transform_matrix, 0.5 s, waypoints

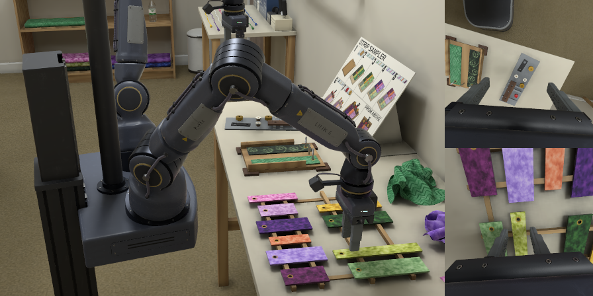R 439 -428 904, 0 0 -100, 17 99 0, 41. L 421 339 1127, 0 0 -100, 0 100 0, 110. Base. Camera -131 -1337 1629, 26 86 -43, 95 -30 -1
right matrix: -0.986 0.168 0.000 0.439 0.168 0.986 0.003 -0.428 0.001 0.003 -1.000 0.904; gripper: 0.041
left matrix: -1.000 0.000 -0.002 0.421 0.000 1.000 0.000 0.339 0.002 0.000 -1.000 1.127; gripper: 0.110
base: 0.000 0.000 0.000

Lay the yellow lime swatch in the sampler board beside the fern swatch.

right matrix: -0.985 0.171 0.001 0.438 0.171 0.985 0.002 -0.428 0.000 0.002 -1.000 0.876
left matrix: -1.000 0.000 -0.001 0.421 0.000 1.000 0.000 0.339 0.001 0.000 -1.000 1.127
